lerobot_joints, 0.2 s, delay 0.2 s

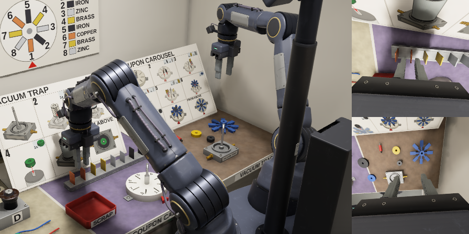R joints 4 28 -17 63 -11 84 -18, 517 -410 253, 0 1 -100, 0 -100 -1, 50. L joints -7 49 -3 74 -21 60 16, 576 176 77, 0 0 -100, 0 -100 0, 20. Torso joints 505. Base. Camera -566 938 930, 62 -64 -45, -70 -71 5
{"right_j1.pos": 4.1, "right_j2.pos": 28.2, "right_j3.pos": -17.1, "right_j4.pos": 62.6, "right_j5.pos": -10.7, "right_j6.pos": 83.9, "right_j7.pos": -18.3, "right_grip.pos": 45, "left_j1.pos": -6.7, "left_j2.pos": 48.8, "left_j3.pos": -2.5, "left_j4.pos": 74.2, "left_j5.pos": -20.9, "left_j6.pos": 60.5, "left_j7.pos": 16.0, "left_grip.pos": 18, "t1.pos": 505.0, "forward.pos": 0.0, "left.pos": 0.0, "turn_left.pos": 0.0}

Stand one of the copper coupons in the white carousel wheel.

{"right_j1.pos": 12.5, "right_j2.pos": 37.3, "right_j3.pos": -16.8, "right_j4.pos": 46.6, "right_j5.pos": -7.8, "right_j6.pos": 88.3, "right_j7.pos": -25.7, "right_grip.pos": 45, "left_j1.pos": -6.7, "left_j2.pos": 48.8, "left_j3.pos": -2.5, "left_j4.pos": 74.2, "left_j5.pos": -20.9, "left_j6.pos": 60.4, "left_j7.pos": 16.0, "left_grip.pos": 18, "t1.pos": 505.1, "forward.pos": 0.0, "left.pos": -0.1, "turn_left.pos": 0.0}
